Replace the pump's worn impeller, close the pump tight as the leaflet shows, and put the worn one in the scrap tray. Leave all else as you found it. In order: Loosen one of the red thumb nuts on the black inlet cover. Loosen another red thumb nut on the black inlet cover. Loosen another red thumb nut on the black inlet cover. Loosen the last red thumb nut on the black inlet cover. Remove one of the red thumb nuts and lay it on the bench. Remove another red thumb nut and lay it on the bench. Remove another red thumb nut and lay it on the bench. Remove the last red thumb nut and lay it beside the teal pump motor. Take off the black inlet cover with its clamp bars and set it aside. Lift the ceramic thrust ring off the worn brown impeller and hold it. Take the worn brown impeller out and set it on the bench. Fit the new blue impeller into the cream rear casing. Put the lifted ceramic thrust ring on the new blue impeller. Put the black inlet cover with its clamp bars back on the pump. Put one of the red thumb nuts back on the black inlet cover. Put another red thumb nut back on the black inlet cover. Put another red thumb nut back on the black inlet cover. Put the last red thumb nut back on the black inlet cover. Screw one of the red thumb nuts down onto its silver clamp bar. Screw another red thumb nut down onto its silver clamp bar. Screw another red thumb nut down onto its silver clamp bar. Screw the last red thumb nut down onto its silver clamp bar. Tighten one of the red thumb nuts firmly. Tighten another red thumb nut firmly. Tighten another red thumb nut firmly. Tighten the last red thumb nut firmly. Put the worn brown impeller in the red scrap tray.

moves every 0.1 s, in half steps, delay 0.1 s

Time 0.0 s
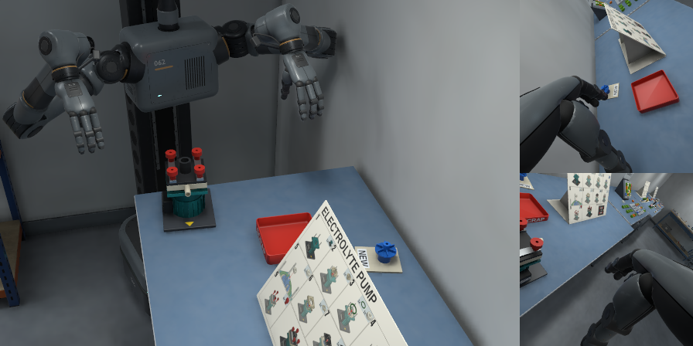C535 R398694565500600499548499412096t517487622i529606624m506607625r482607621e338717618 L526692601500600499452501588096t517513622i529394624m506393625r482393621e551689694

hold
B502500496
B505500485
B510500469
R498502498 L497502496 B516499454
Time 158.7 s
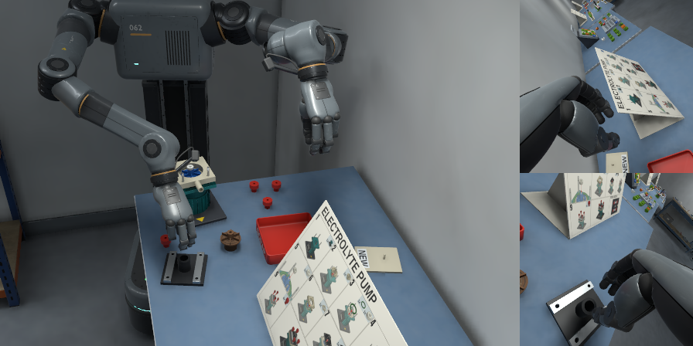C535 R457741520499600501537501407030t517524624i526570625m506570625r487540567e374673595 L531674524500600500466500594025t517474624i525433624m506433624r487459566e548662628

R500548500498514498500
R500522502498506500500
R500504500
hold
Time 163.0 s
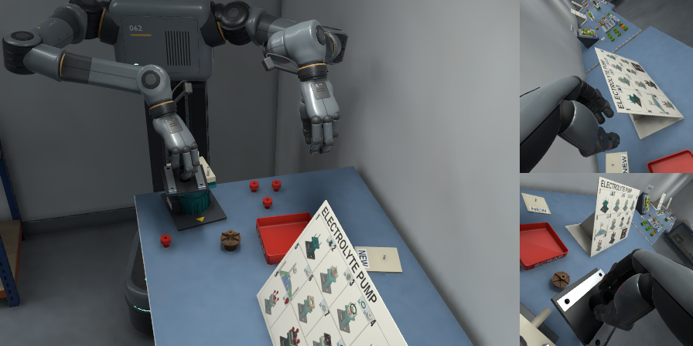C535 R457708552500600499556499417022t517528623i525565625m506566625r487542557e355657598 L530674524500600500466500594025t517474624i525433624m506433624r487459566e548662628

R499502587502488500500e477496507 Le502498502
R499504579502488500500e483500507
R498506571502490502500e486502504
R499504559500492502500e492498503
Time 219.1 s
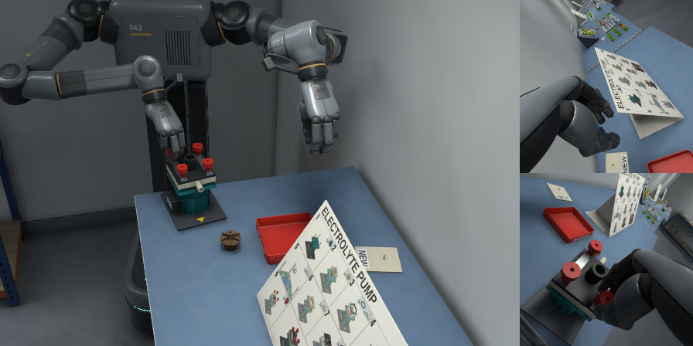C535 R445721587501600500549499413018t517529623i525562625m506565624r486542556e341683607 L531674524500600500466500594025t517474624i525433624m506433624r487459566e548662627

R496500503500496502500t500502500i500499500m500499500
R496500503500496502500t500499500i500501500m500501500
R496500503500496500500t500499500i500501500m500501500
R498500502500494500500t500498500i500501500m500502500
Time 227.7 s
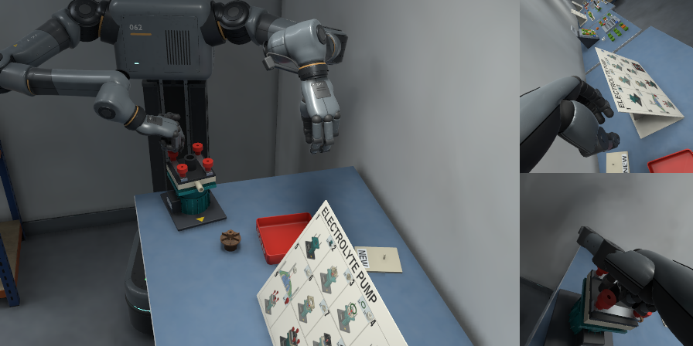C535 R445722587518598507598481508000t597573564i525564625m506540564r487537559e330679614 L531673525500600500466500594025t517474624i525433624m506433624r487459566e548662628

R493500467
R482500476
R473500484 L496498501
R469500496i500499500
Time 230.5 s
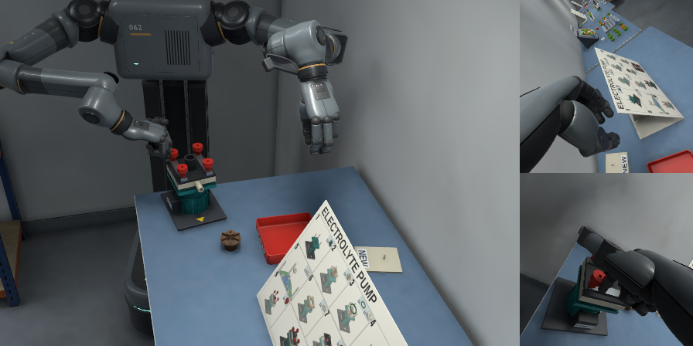C535 R436722581519598506598481507000t597573564i525561624m506540564r487537559e327678617 L530674524500600500466500594025t517474624i525433624m506433624r487459566e548662627

R509502537
R520502529
R529502520
R535500505
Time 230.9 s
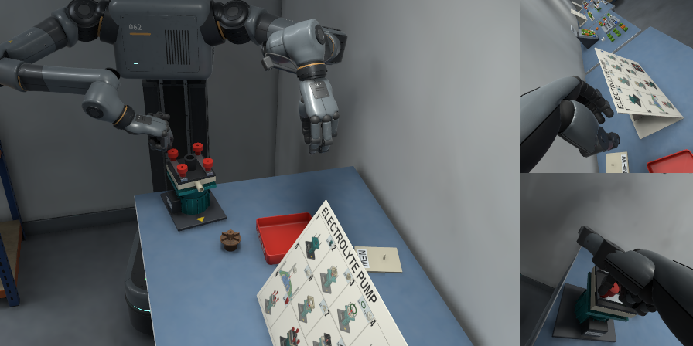C535 R438722588518598506598481507000t597573564i525558623m506540564r487537559e325678619 L530673525500600500466500594025t517474624i525433624m506433624r487459566e548662627

R535500491
R527500480
R517500467
R505500463
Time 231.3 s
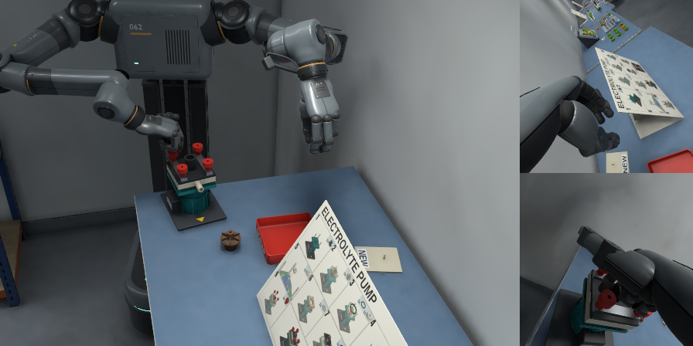C535 R444722587518598507598481508000t597573564i525564625m506540564r487537559e330679615 L531673525500600500466500594025t517474624i525433624m506433624r487459566e548662627

R493500465
R482500472
R473500480
R469500494
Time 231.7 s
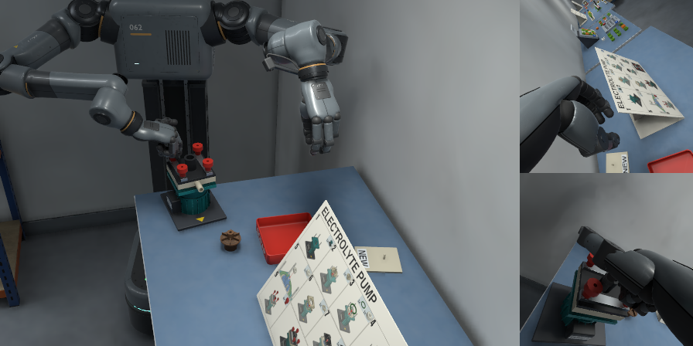C535 R442722580518598506598481507000t597573564i525567625m506540564r487537559e331679614 L531674524500600500466500594025t517474624i525433624m506433624r487459566e548662627

R467500509e476488518
R475500522
R485500535
R496500539
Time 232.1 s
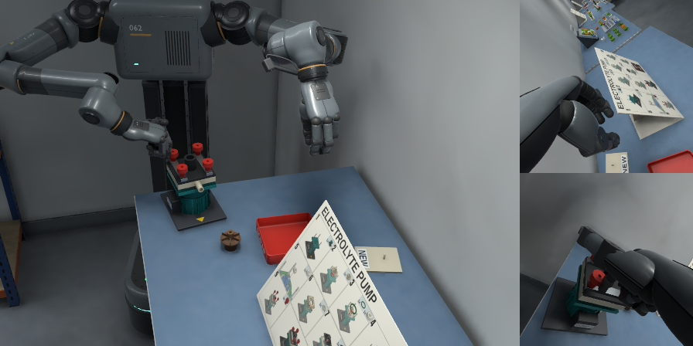C535 R436722581519598506598481507000t597573564i525561624m506540564r487537559e327678617 L530674524500600500466500594025t517474624i525433624m506433624r487459566e548662627

R508502537
R520502529
R531502520 L504502499
R535502505 L504502499
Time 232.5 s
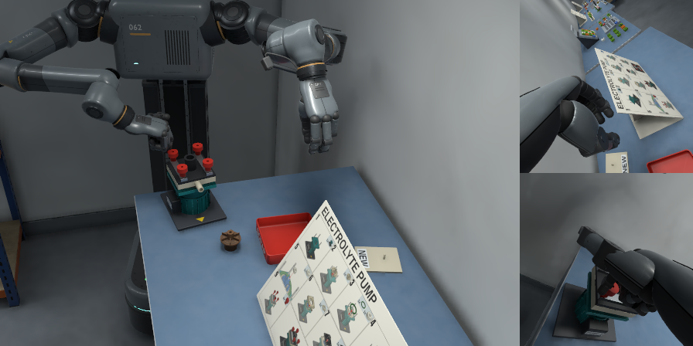C535 R438722588518598506598481507000t597573564i525558623m506540564r487537559e325678619 L530673525500600500466500594025t517474624i525433624m506433624r487459566e548662627

R535500491
R529500480
R519500467 L500502498
R510500458
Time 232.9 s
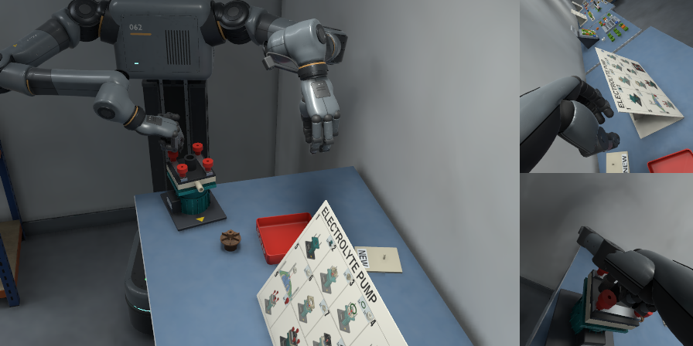C535 R444723587518598507598481508000t597573564i525564625m506540564r487537559e330679615 L531673525500600500466500594025t517474624i525433624m506433624r487459566e548662628

R500500458
R483498468
R471496480
R478496491
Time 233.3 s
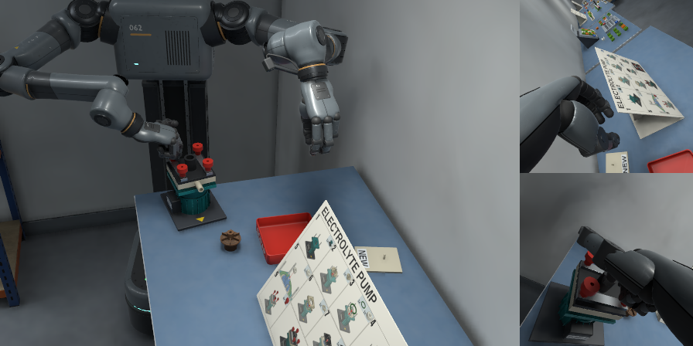C535 R442722578518598506598481507000t597573564i525563625m506540564r487537559e331680613 L531674525500600500466500594025t517474624i525433624m506433624r487459566e548662628

L500498500
hold
hold
R502478500e499484496
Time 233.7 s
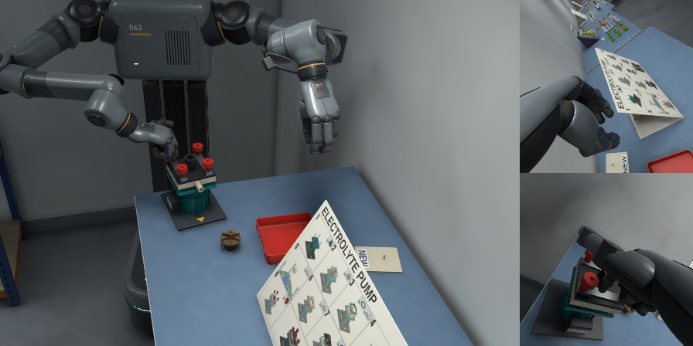C535 R441722578518598506598481507000t597573564i525563625m506540564r487537559e331680614 L531674524500600500466500594025t517474624i525433624m506433624r487459566e548662627

R508458497e504476489
R536456483
R570470465
R590486454
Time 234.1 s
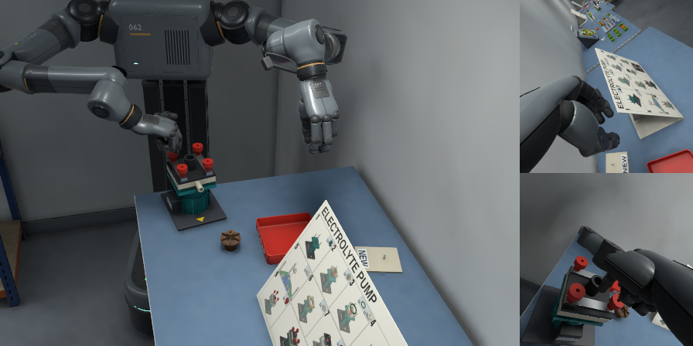C535 R446714576519598506598481507000t597573564i525563625m506540564r487537559e333676611 L530673525500600500466500594025t517474624i525433624m506433624r487459566e548662627

R592504454
R574522467
R547534479
R521536491e523512495
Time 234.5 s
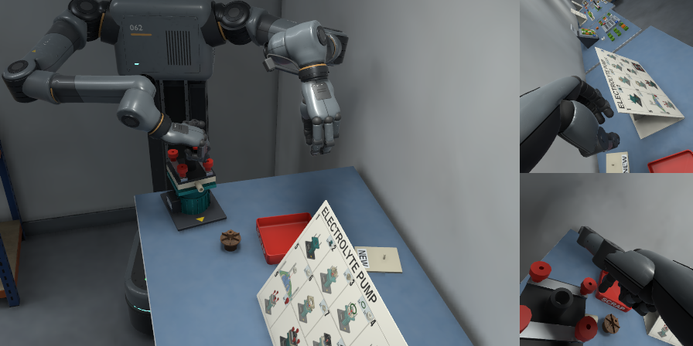C535 R464717567518598507598482507000t597573564i525563625m506540564r487537559e351678601 L531674524500600500466500594025t517474624i525433624m506433624r487459566e548662627

R504532497e504510501
R500518498e498506502
R500508500
hold
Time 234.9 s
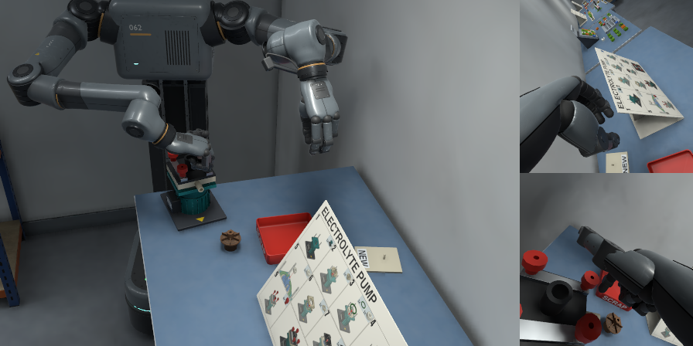C535 R465722566518598507598481507000t597573564i525563625m506540564r487537559e355680600 L530674524500600500466500594025t517474624i525433624m506433624r487459566e548662627

hold
R483496511
R471492522
R472494528
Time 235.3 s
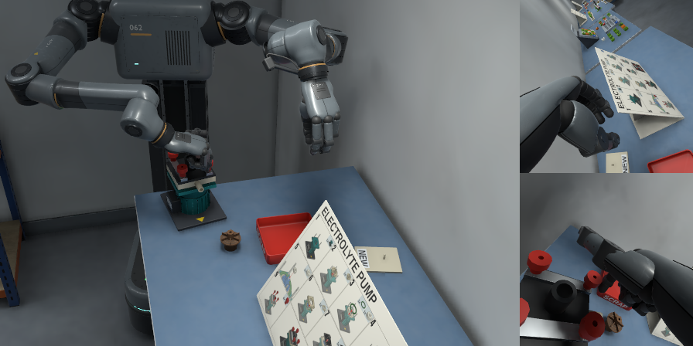C535 R463722567518598506598481507000t597573564i525563625m506540564r487537559e353680601 L531674524500600500466500594025t517474624i525433624m506433624r487459566e548662627

R483498533
R497500537
R509500537
R520502529
